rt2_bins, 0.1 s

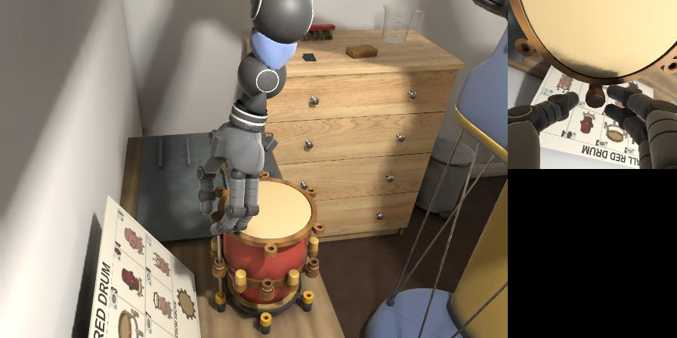R 822 105 273, 32 13 -94, -39 92 0, 38, tips 0 -31 176, 15 30 178, -15 29 178. Base. Camera 889 672 782, -19 -79 -58, -98 21 3

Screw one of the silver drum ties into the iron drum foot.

0 128 128 128 117 135 162 191 128 128 128 128 128 128 128 128 128 128 128 128
